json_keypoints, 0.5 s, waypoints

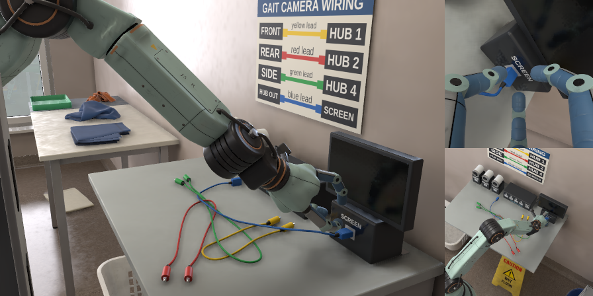R 683 -265 89, 81 -7 -58, 20 -90 39, 33, tips 0 -24 146, 21 12 147, -21 12 147. Base. Camera 166 -791 427, 45 84 -29, 88 -47 0
{"arm": {"points": [585.2, -256.8, 159.0, 677.2, -240.8, 79.1, 688.0, -288.6, 99.5], "thumb": [0.0, -24.4, 146.3], "index": [21.5, 12.2, 146.6], "middle": [-21.3, 12.1, 146.5]}, "base": [0.0, 0.0, 0.000]}

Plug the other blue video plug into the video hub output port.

{"arm": {"points": [565.5, -142.4, 170.1, 669.8, -124.8, 107.6, 663.0, -177.1, 103.8], "index": [21.9, 11.9, 146.5], "middle": [-21.8, 12.1, 147.2]}, "base": [-0.1, 0.1, 0.000]}
